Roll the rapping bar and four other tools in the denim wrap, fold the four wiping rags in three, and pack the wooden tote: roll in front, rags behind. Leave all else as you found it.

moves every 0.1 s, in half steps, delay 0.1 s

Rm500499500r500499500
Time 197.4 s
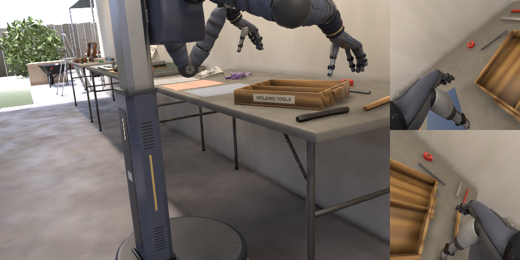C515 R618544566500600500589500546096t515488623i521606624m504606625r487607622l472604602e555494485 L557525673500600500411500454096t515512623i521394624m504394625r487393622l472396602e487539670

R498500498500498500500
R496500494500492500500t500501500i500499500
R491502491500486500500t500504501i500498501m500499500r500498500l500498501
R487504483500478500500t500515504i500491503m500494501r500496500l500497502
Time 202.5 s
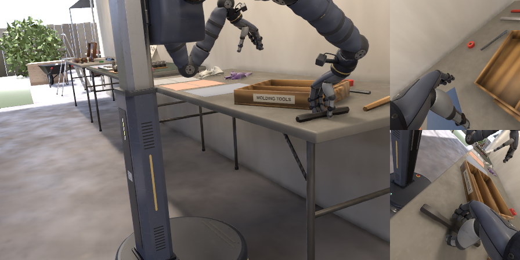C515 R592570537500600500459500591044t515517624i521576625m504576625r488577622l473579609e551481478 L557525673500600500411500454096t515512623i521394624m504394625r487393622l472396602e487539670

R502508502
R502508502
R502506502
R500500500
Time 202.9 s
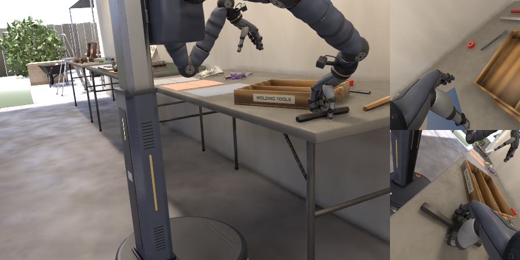C515 R592572537500600500459500591044t515517624i521576625m504576625r488577622l473579609e551482478 L557525673500600500411500454096t515512623i521394624m504394625r487393622l472396602e487539670

hold
hold
hold
hold
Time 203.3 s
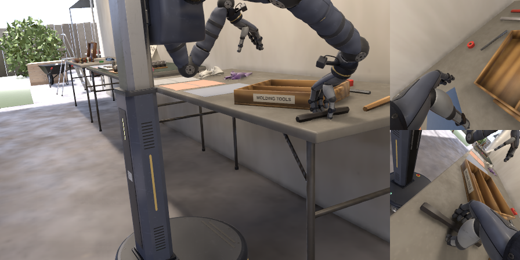C515 R592572537500600500459500591044t515517624i521576625m504576625r488577622l473579609e551482478 L557525673500600500411500454096t515512623i521394624m504394625r487393622l472396602e487539670

hold
Rt500505500i500495500m500495500r500495500l500495500
hold
Ri500495500m500495500r500495500l500495500
Rt500505500i500495500m500495500r500495500l500495500
Ri500495500m500495500r500495500l500495500
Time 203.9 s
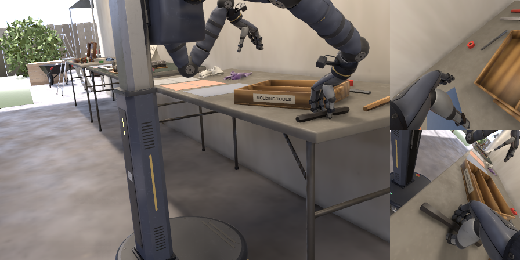C515 R592572537500600500459500591036t515521625i521571625m504572625r488572622l472574609e551482478 L557525673500600500411500454096t515512623i521394624m504394625r487393622l472396602e487539670

Rt500505500i500495500m500495500r500495500l500495500
Rt500505500i500495500m500495500r500495500l500495500
R500500500t500505500i500495500m500495500r500495500l500495500
R500496500t500506500i500495500m500495500r500495500l500495500
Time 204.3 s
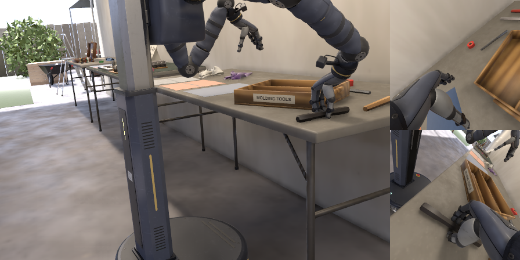C515 R592572537500600500459500591026t515525625i521565625m504565625r488566622l472568609e551482478 L557525673500600500411500454096t515512623i521394624m504394625r487393622l472396602e487539670

R500488500t500501500i500495500m500495500r500495500l500495500
R500476504500502500500t500507498i500497499m500499499r500495500l500495500
R500466506500506500500t501519494i500492497m500497498
R505456512500512500500t503531489i499487495m500495497r500497499
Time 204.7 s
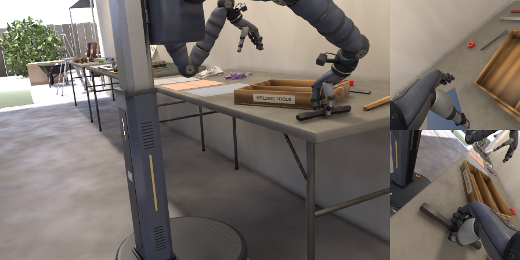C515 R592569537500600500460500592021t515525625i521562626m504561626r488561622l472561609e551480478 L557525673500600500411500454096t515512623i521394624m504394625r487393622l472396602e487539670

R509448519500518500500t502531488i499485494m500493497r500495498
R516446527500524500500t501517493i499490496m500494498l500498500
R518444531502528500500t501505499i500493498m500498500r500497499
R518444531502530500500t501505499i500493498m500499501l500497500
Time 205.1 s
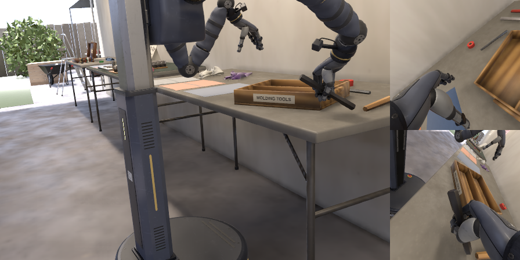C515 R594559541500600500471500596000t516547619i520555623m504555622r487557621l472559609e551472477 L557525673500600500411500454096t515512623i521394624m504394625r487393622l472396602e487539670

R518446531500530500500t501506498i500492498m500499501
R516448531500530500500t501509497i500492498m500498500l501497500
R514450529500528500500t501510496i500491497m500497499
R510462523500520500500l500497500
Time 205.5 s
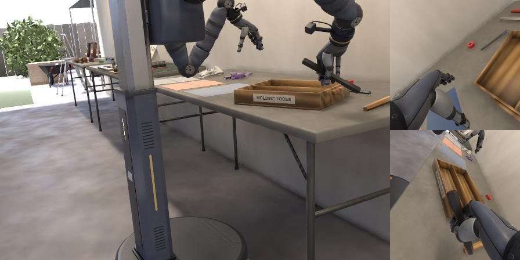C515 R598548547500600500493500600000t516546620i521555624m504554623r487556621l472556609e551465476 L557525673500600500411500454096t515512623i521394624m504394625r487393622l472396602e487539670

R507478514500512500500t501510496i499490497l500499500
R506490506502506498500m500498500l500499500
Rt501511495l501498499
R500500500500500500500t501512495i499490496m500498500
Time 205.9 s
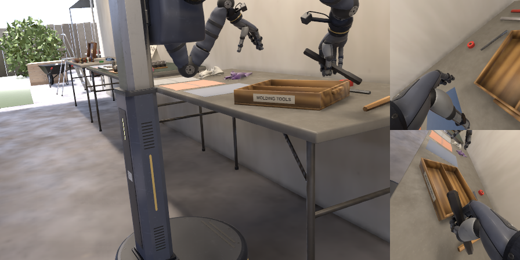C515 R600542551500600500504500600000t516546621i521554625m504552623r487556621l472555610e550462476 L557525673500600500411500454096t515512623i521394624m504394625r487393622l472396602e487539670

Rt502513495i499489496r500500501
Rm500498499r500499500l501500500
Rt502514494
Ri499488495m500497499r500498499 B501500505
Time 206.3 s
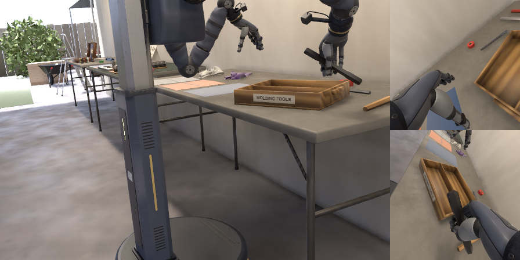C515 R600542551500600500504500600000t516546621i521554625m504551623r487556621l472554609e550462476 L557525673500600500411500454096t515512623i521394624m504394625r487393622l472396602e487539670

B502500515
B503500529
R500500504 B505500541
R500498506t502515493 L498500504 B507500551
